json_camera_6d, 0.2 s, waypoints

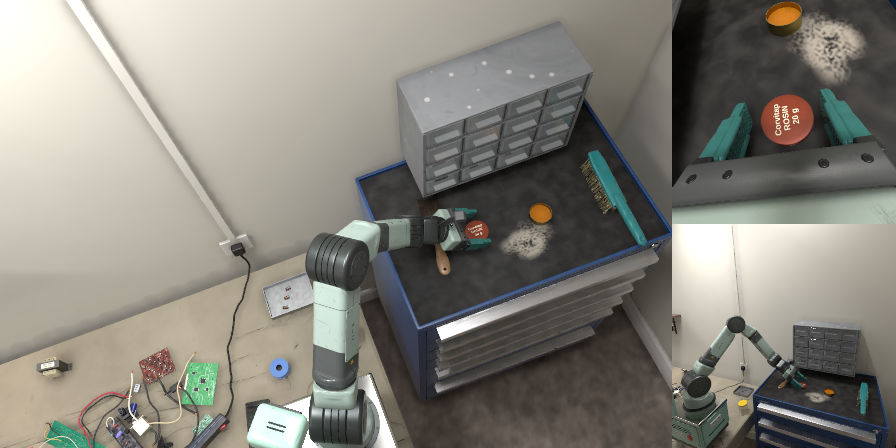R 361 11 1620, 85 -3 52, 30 84 -45, 78. Camera 1519, -13 -43 -89
{"arm": {"position": [0.361, 0.011, 1.620], "rotation": [0.426, -0.541, -0.726, 0.303, 0.841, -0.449], "gripper": 0.078}}

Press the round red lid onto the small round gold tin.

{"arm": {"position": [0.362, 0.013, 1.620], "rotation": [0.425, -0.539, -0.727, 0.303, 0.842, -0.447], "gripper": 0.078}}
